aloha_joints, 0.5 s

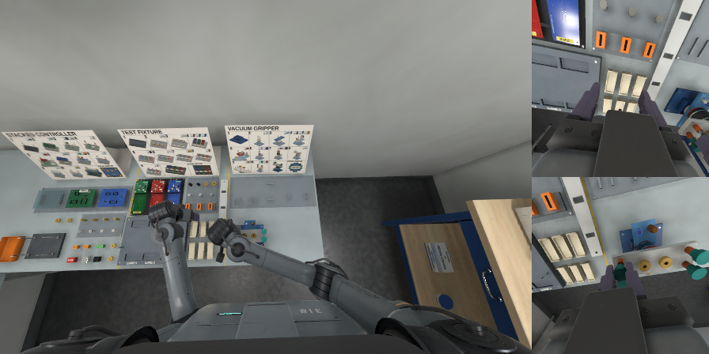R joints 4 -6 -69 87 20 -95 49, 228 144 175, 0 0 -100, 0 -100 0, 22. L joints -18 -7 21 110 -1 -91 -21, 299 349 155, 0 0 -100, 0 -100 0, 71. Torso joints 726. Base. Camera 212 -2 981, 31 -1 -95, -3 -100 0
[-0.316, -0.129, 0.366, 1.927, -0.013, -1.585, -0.374, 0.75, 0.070, -0.106, -1.202, 1.525, 0.349, -1.650, 0.855, 0.23, 0.726, 0.000, 0.000, 0.000]

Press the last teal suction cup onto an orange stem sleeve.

[-0.316, -0.129, 0.366, 1.927, -0.013, -1.585, -0.374, 0.75, 0.066, -0.107, -1.199, 1.512, 0.348, -1.637, 0.853, 0.13, 0.726, 0.000, 0.000, 0.000]
